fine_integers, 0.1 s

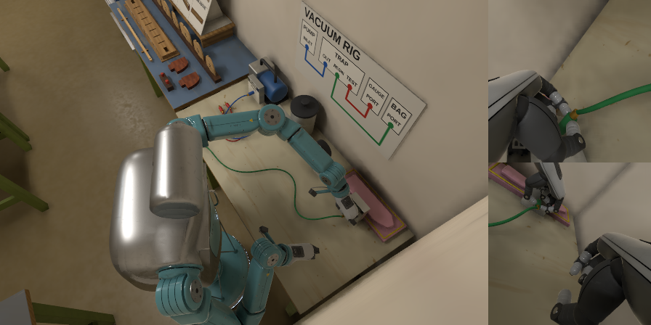R 432 -127 93, 12 0 -99, 99 2 12, 14, tips 17 26 106, 17 68 108, 6 43 74. L 630 18 36, 17 8 -98, -44 90 0, 3, tips 18 -34 106, 18 -59 108, 7 -45 63. Base. Camera 278 -357 1179, -1 50 -87, 99 -9 -6
43159,-12722,9325,21381,21815,1363,1427,1681,2637,10596,1712,6788,10763,646,4341,7398,63037,1783,3618,-6742,28752,633,341,1789,-3392,10582,1818,-5942,10759,652,-4524,6284,0,0,0

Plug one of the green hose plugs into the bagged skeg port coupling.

43156,-12722,9328,21381,21815,1363,1385,1679,2597,10622,1771,6844,10759,647,4331,7336,63133,1798,3606,-6740,28752,630,24,1831,-3984,10345,1910,-5381,10477,652,-4527,6275,-1,2,0
